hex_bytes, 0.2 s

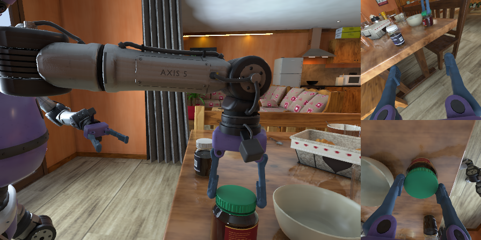R 103 211 340, 0 100 0, -94 0 34, 72. L -244 232 696, 77 31 -56, -59 0 -81, 100. Camera 317, 0 21 98, 100 0 0

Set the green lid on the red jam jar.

80880580B800800800623800801800800800800000
